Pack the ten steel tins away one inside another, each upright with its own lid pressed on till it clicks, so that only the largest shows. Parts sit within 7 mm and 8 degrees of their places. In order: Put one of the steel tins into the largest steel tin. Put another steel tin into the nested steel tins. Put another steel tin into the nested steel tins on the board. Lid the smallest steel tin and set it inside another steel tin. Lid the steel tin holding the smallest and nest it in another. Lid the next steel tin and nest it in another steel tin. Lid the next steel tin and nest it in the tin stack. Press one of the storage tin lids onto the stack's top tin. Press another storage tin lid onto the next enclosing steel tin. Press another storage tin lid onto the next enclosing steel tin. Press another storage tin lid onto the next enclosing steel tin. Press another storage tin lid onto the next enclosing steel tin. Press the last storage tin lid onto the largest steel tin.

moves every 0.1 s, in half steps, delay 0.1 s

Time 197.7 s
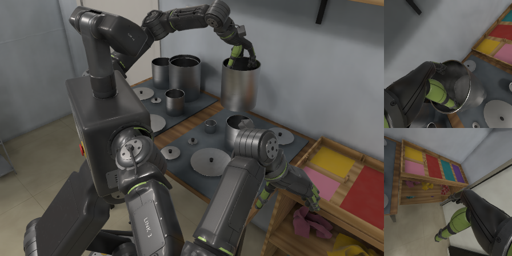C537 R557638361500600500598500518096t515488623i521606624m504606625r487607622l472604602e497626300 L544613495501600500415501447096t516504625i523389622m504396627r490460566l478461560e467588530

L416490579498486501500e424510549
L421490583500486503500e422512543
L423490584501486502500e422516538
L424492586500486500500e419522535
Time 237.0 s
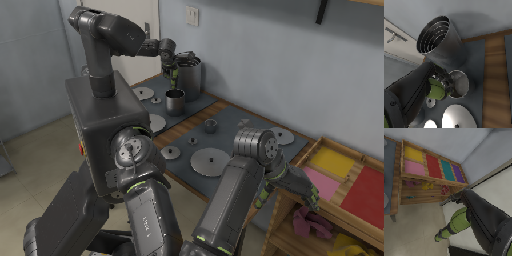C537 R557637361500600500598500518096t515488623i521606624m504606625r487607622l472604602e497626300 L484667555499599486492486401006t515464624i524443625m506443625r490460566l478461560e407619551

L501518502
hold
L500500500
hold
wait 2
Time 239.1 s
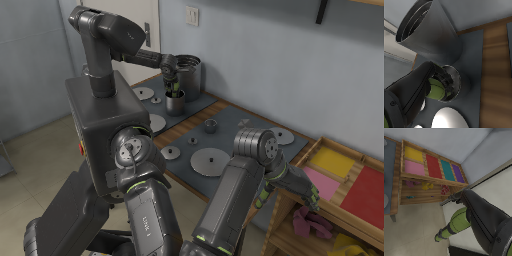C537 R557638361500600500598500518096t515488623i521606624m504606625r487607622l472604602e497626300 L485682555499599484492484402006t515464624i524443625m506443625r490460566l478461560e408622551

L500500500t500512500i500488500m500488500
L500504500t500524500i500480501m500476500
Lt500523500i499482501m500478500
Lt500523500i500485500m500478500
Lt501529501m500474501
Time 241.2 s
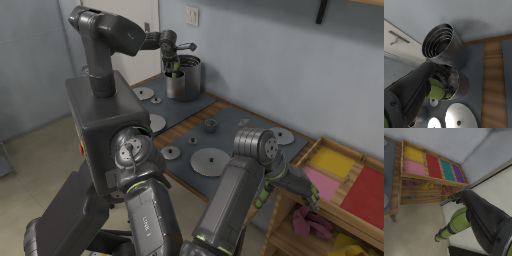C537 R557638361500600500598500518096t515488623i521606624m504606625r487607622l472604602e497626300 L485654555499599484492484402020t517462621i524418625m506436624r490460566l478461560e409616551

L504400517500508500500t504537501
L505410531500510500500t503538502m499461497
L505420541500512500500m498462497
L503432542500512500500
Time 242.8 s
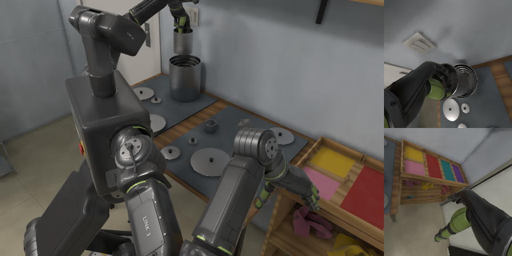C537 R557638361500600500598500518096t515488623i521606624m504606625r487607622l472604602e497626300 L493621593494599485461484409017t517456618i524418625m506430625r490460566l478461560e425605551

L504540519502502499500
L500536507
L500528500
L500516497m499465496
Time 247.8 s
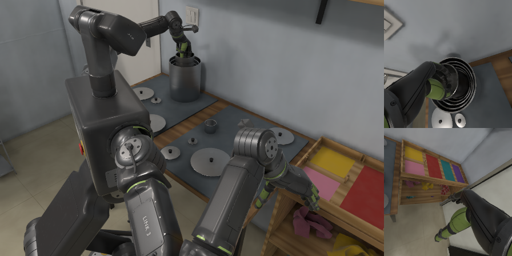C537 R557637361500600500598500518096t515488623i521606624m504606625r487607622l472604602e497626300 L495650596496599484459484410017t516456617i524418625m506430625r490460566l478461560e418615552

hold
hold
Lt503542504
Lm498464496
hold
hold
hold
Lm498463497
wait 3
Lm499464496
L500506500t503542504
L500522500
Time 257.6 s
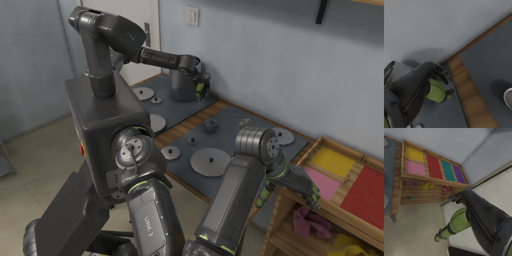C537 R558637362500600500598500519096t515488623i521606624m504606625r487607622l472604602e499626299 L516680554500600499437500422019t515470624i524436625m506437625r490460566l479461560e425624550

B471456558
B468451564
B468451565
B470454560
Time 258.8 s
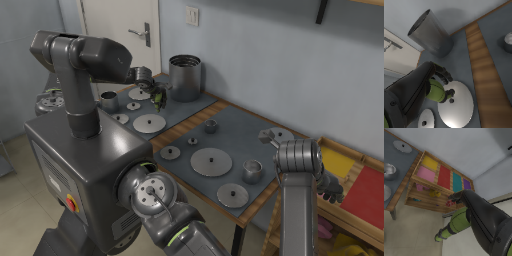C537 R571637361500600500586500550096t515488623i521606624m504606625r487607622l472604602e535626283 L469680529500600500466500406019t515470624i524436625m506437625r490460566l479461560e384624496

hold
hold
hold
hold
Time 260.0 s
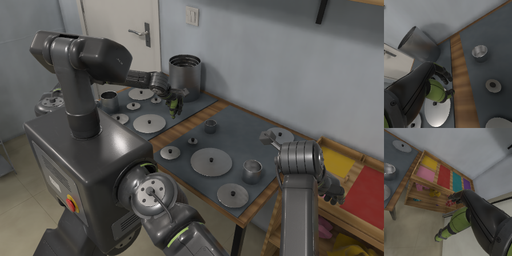C537 R571638360500600500587500550096t515488623i521606624m504606625r487607622l472604602e535626282 L489677512500600500458500409019t515470624i524436625m506437625r490460566l479461560e402624499

L560512446500516500500
L543522459500514500500
L528532467499510498500
L521542471499508498500
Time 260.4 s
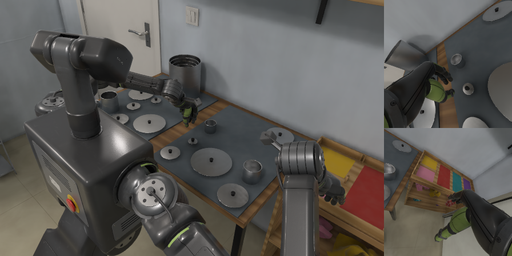C537 R572638360500600500587500550096t515488623i521606624m504606625r487607622l472604602e535626282 L503680500500600500447500415019t515470624i524436625m506437625r490460566l479461560e415626499

L512544484499506498500
L503538495500504500500
L498520501
L498506501
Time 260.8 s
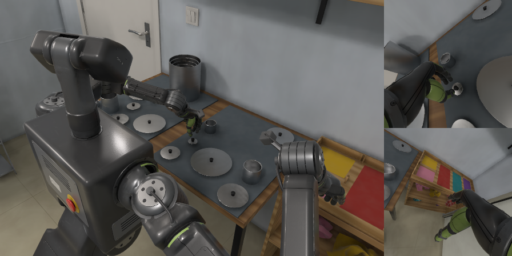C537 R571638360500600500587500550096t515488623i521606624m504606625r487607622l472604602e535626282 L507689496500600500444500417019t515470624i524436625m506437625r490460566l479461560e419631498

hold
hold
hold
L496510501e498500501
L494522502499500498500e498502501
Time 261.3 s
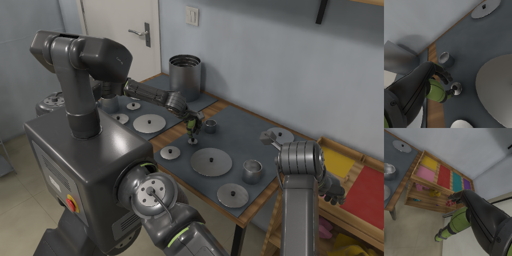C537 R571638360499600500587500550096t515488623i521606624m504606625r487607622l472604602e535626282 L507690496500600500443500418019t515470624i524436625m506437625r490460566l479461560e419632498

L497526503e498512499
L497524503e498512499
L497520503e499510498
L496516501
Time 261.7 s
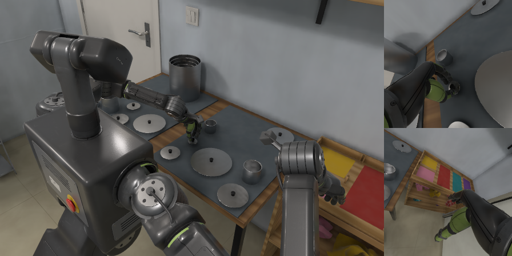C537 R571638360500600500587500550096t515488623i521606624m504606625r487607622l472604602e535626282 L507695497501600500443500418019t515470624i524436625m506437625r490460566l479461560e419633498

L496508501
L498506499
hold
Lt501499500
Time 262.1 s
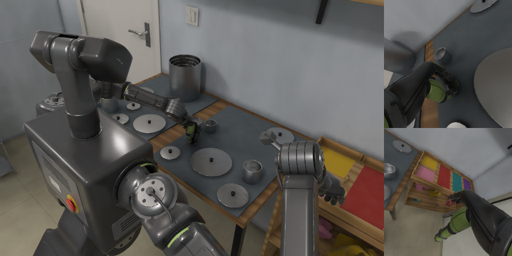C537 R571638360500600500587500550096t515488623i521606624m504606625r487607622l472604602e535626282 L506698497501600500443500418020t514471624i524436626m506437625r490460566l479461560e419635497

hold
Li499501500
Lm500504501
Li500501500
Lm500505500
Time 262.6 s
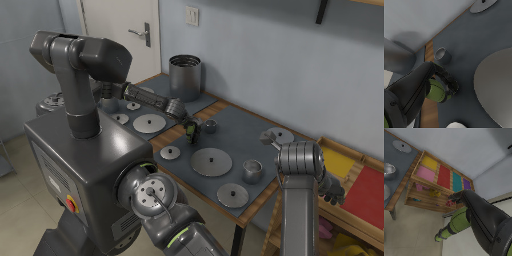C537 R571638360500600500587500550096t515488623i521606624m504606625r487607622l472604602e535626282 L506698497501600500443501418019t514471625i523436626m506438626r490460566l479461560e419635497

Lm500506500
L494504500
L494502500m500505500
Lm500506500
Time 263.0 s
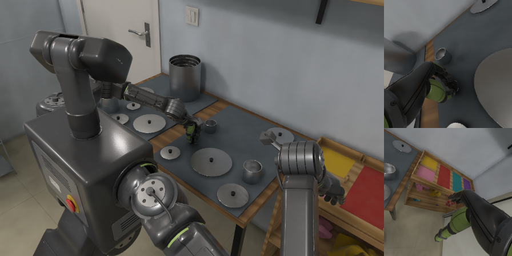C537 R571638360500600500587500550096t515488623i521606624m504606625r487607622l472604602e535626282 L506697497501600500443501418017t515471625i524436626m506443626r490460566l479461560e419635497

L496500499m500506500
Lt500494499i500503499m500501499r500500499
L496498499t500490498i499505499m500502498r500500498l500500498
L496496499i499505499m500502498r500500497
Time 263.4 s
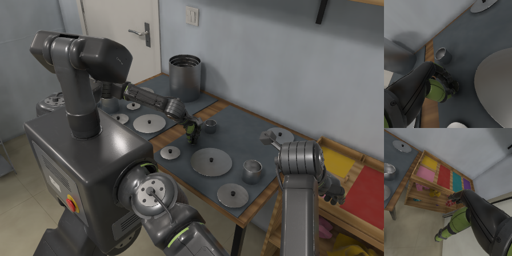C537 R571638360500600500587500550096t515488623i521606624m504606625r487607622l472604602e535626282 L506697497500600500443500418010t515468624i524439625m506447625r490460565l479461559e418634497

L498490501t501490497i499505499m500504498r500500497l500500497
L499486502t501491497i499506498m500504498r500500497
L499484502t501491497i499507498m500504498r500500497l501499497
L498480501r500500497
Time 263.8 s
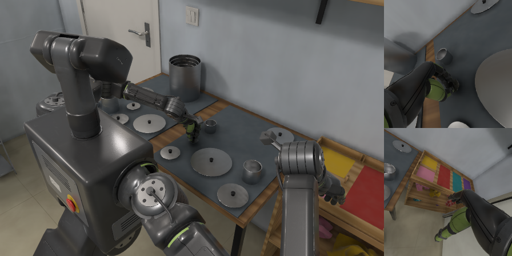C537 R571638360499600500587500550096t515488623i521606624m504606625r487607622l472604602e535626282 L506695497500600500443500418005t515464623i523439625m506449624r490460562l479461556e418634498

L498466499i499508498r500500497l501499498
L496452501m499502500r500499497l500500498
L492446508
L484446517t501491497r500499498l500500498
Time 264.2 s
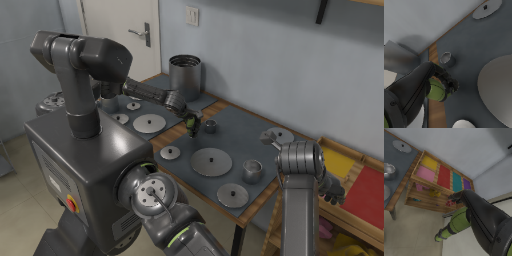C537 R571638360499600500587500550096t515488623i521606624m504606625r487607622l472604602e535626282 L506688497501600500443500418004t515464623i524440626m506451624r490460559l479460553e418631498

L470446533e462468506
Re500500500 L458446549500502500500e446468507
L445446563500504500500t502491498i498509497r499499499l500499499e431470505
L435448572498504501500e426474502
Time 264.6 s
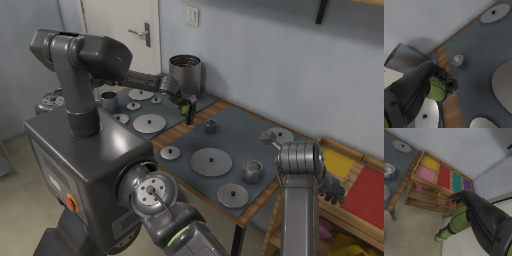C537 R571638360500600500587500550096t515488623i521606624m504606625r487607622l472604602e535625282 L499677505501600500443500418003t514464623i524439626m505451624r490459557l479460552e410625499

L432438575500504500500
L430442569500506500500t502490497i499510497r500499499l500499499
L432442569500506500500
L432448571500506500500
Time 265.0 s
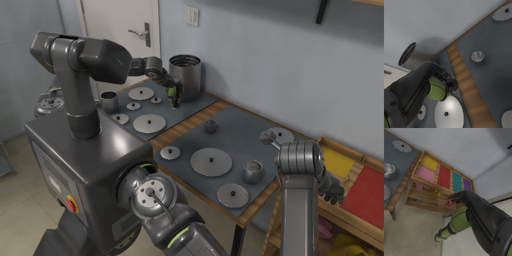C537 R571638360500600500587500550096t515488623i521606624m504606625r487607622l472604602e535627283 L485665521501600500439500420003t514464624i524440626m505451624r490458556l478458551e394620499

L429456574500506500500
L426462579500506500500e446490484
L421474582500504500500t503489496i497511496r500499500e452492484
L419486581500504500500t504487496m500502500e461496486
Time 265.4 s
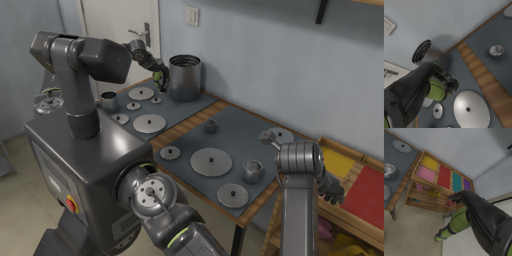C537 R571637360500600500587500550096t515488623i521606624m504606625r487607622l472604602e535626282 L469656537501600499436500423003t514464624i525440626m505451624r490457556l478458551e382618496

L421494576500506500500t504485495i497513495m500502499
L423494573502506499500
L421498576502506499500i498514495m500502499
L417500581
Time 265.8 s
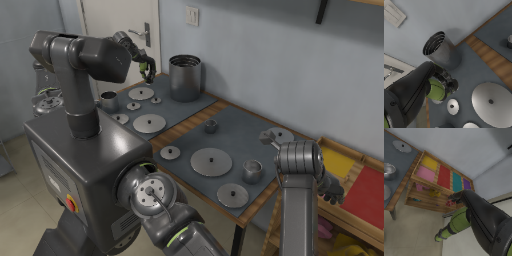C537 R571638360500600500587500550096t515488623i521606624m504606625r487607622l472604602e535626282 L452655553501600500433500426002t515463624i524440626m505452624r490457556l478458551e375618493

L415502582500504500500
L414504580500506500500
L412508572
L411510560502502501500
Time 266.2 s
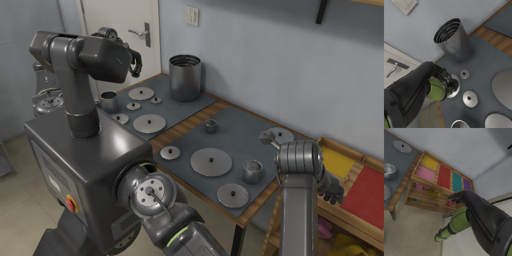C537 R571637360500600500587500550096t515488623i521606624m504606625r487607622l472604602e535626282 L434656571501600499430500428002t514463624i525440626m506453624r490457556l478458551e375619493

L410512544
L414518526t504485495m501500500
L418524504
Re499500498 L419528485e450502477
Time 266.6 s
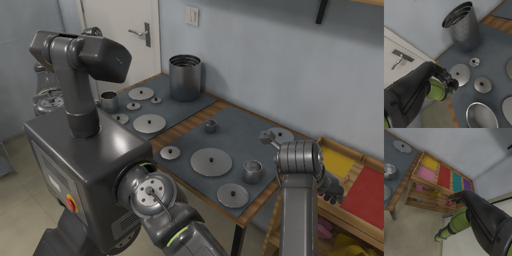C537 R571637360500600500587500550096t515488623i521606624m504606625r487607622l472604602e535626282 L415660579501600500430500428002t515463624i525440626m506452624r490457556l478458551e375620493

L413530472
L405534466
L404540467
L411542471
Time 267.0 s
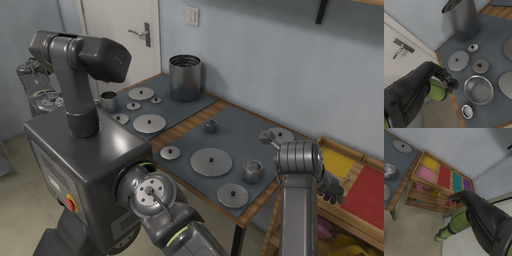C537 R571637360500600500587500550096t515488623i521606624m504606625r487607622l472604602e535626282 L396667573501600500430500428002t515463624i525440626m507452624r490457556l478458551e363621486

L429544476
L451546482t505486495
L474550489
L492554494
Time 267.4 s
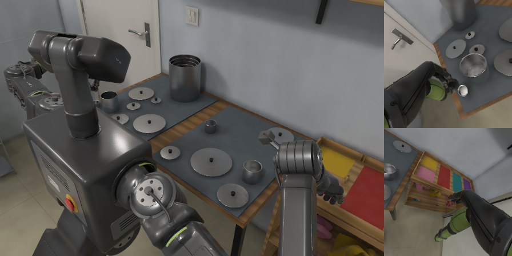C537 R571637360500600500587500550096t515488623i521606624m504606625r487607622l472604602e535626282 L382677569501600500430501428002t515463624i525440626m507452624r490457556l478458551e354622480

L501550498
L503540497
L501522498m499500501
hold
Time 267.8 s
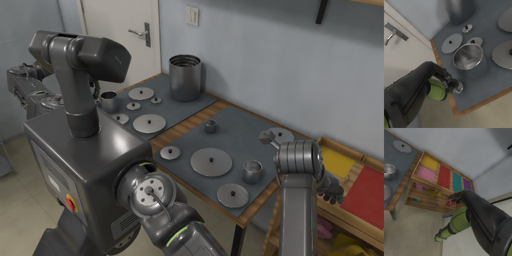C537 R571637360500600500587500550096t515488623i521606624m504606625r487607622l472604602e535626282 L382687568501600500430500428002t516463624i525440626m507452624r490457556l478458551e355623480

L502498499
hold
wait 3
L506498498
hold
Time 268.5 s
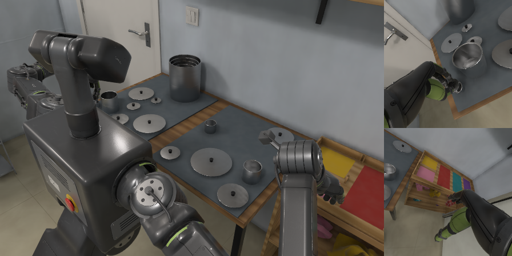C537 R571637360500600500587500550096t515488623i521606624m504606625r487607622l472604602e535626282 L382688568501600500430500428002t515463624i525440626m506452625r490457556l478458551e355623480

L502496499500502500500
hold
L502498499
hold
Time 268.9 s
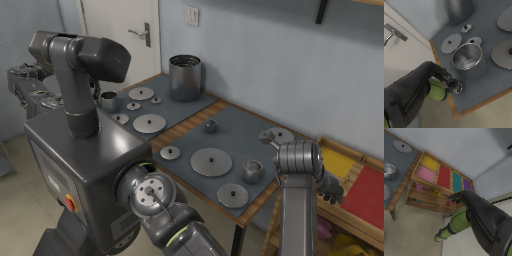C537 R571637360500600500587500550096t515488623i521606624m504606625r487607622l472604602e535626282 L382688568501600500430500429002t515463624i525440626m506452625r490457556l478458551e355624480

L499506498
L497512497
L497512497
L498508499
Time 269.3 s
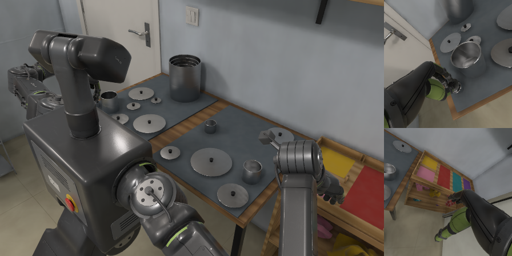C537 R571637360500600500587500550096t515488623i521606624m504606625r487607622l472604602e535626282 L382690568501600500430500429002t515463624i525440626m506452625r490457556l478458551e355624480

L500508500
L501510498
L503510497
L501508498
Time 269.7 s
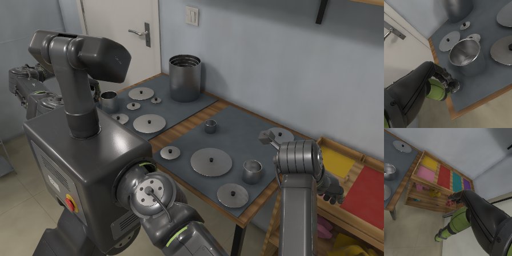C537 R571637360500600500587500550096t515488623i521606624m504606625r487607622l472604602e535626282 L382692567501600500430500429002t515463624i525440626m506452625r490457556l478458551e356624481

L500504500
L500504500
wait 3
L500508500
L500512500
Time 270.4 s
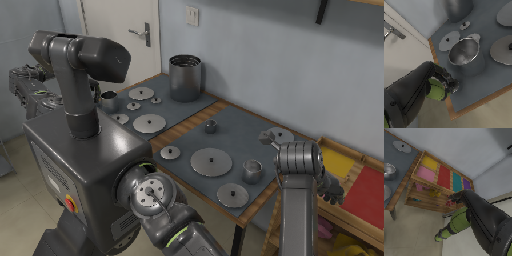C537 R571637360500600500587500550096t515488623i521606624m504606625r487607622l472604602e535626282 L382692567501600500430501429002t515463624i525440626m506452625r490457556l478458551e356625481

L502514499
L502516499
L502520499
hold
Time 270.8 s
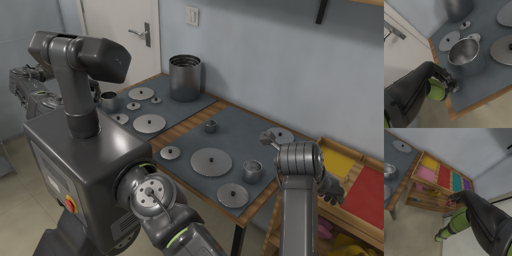C537 R571637359500600500587500550096t515488623i521606624m504606625r487607622l472604602e535626282 L382693567502600501430502429002t515463624i525440626m506452625r490457556l478458551e356625481

hold
Lt502485495i498510497m500505496
L500516500
L500510500
L500506500
L500500500
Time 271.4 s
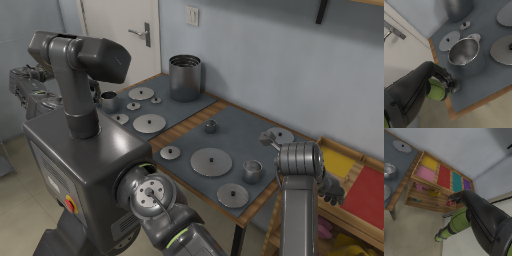C537 R571638359500600500587500550096t515488623i521606624m504606625r487607622l472604602e535626282 L382693567501600501430501429001t515463624i525440626m506454623r490457556l478458551e356625481

L499496498
L499492498
L501486498
L502480499t502485495i497513496
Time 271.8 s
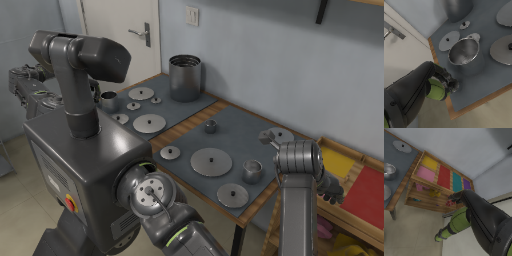C537 R571637360500600500587500550096t515488623i521606624m504606625r487607622l472604602e535626282 L382692567501600500430500429000t515462624i525439626m506454622r490457556l478458551e355624481

L500466500
L500450500
L500434500
L502424499
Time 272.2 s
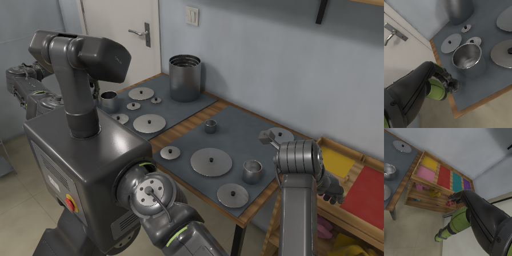C537 R571637360500600500587500550096t515488623i521606624m504606625r487607622l472604602e535626282 L382685567501600500430500429000t514462624i525439626m506454623r490457556l478458551e354623480

L511424503
L528432511
L556438522t504485495
L577442530
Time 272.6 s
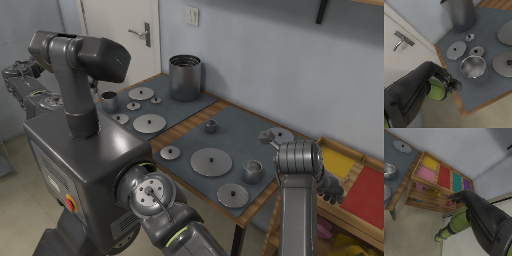C537 R571637360500600500587500550096t515488623i521606624m504606625r487607622l472604602e535626282 L384670568501600500430501429000t514462624i525439626m506454623r490457556l478458551e354621480

Re502500499 L590450533e559494542
L595458534e566488544
L598456533
L600456530500498500500
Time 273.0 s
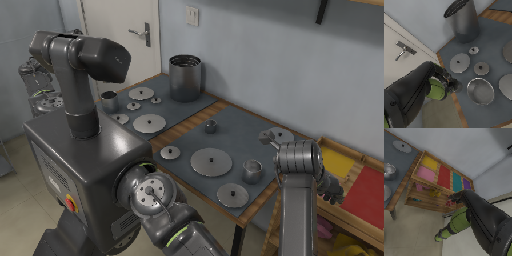C537 R571637360500600500587500550096t515488623i521606624m504606625r487607622l472604602e535626282 L402660576501600500430500429000t515462624i525439626m506454623r490457556l478458551e366620488

L598456531500496500500
L597460527500494500500
L596468511501494502500
L599478489502494501500
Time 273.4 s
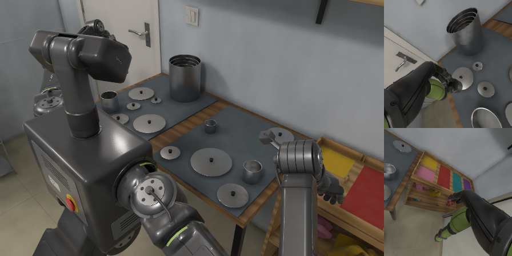C537 R571637360500600500587500550096t515488623i521606624m504606625r487607622l472604602e535626282 L423651582501600499431500427000t515462624i525439626m506454623r490457556l478458551e385617496

L599490466502492499500e505496503
L596502450502492499500t504485495i496514495e491502498
L589510438500490500500e489504499
L584516429500490500500e489504499
